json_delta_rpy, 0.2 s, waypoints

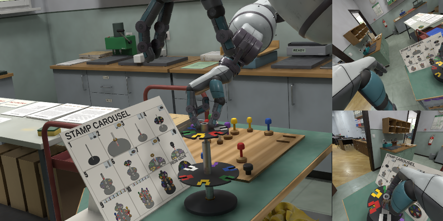R 614 235 238, -12 48 -87, 97 25 1, 5, tips 24 41 153, 24 77 155, 9 56 79. L 511 605 489, 0 0 -100, -100 0 0, 119, tips 21 14 152, 30 -130 154, 6 -130 154. Base. Camera 241 1377 590, 38 -89 -25, -93 -37 -10

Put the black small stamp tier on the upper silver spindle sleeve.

{"right": {"position": {"x": 0.5, "y": 1.3, "z": -12.0}, "grip": 0.00, "thumb": {"thumb_x": 2.1, "thumb_y": 11.1, "thumb_z": -3.1}, "index": {"index_x": 1.7, "index_y": -11.5, "index_z": -3.2}, "middle": {"middle_x": 0.0, "middle_y": 0.4, "middle_z": -0.4}}, "left": {"position": {"x": -0.1, "y": 0.7, "z": -0.5}}, "base": {"forward": -0.1, "left": 0.1, "turn_left": 0.0}}
